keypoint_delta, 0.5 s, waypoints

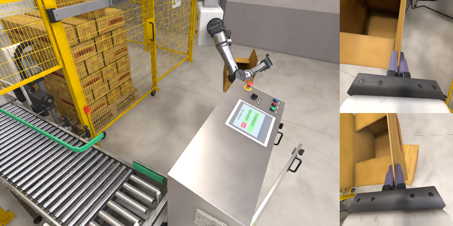R 799 862 1732, 2 63 77, 96 20 -19, 3. L 604 859 2166, -7 65 -76, -98 11 19, 3. Base. Camera 1913, 0 62 78, 100 0 0

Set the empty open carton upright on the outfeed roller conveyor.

R500500497505499502497497503 L501501499503498496494499498 B457426674
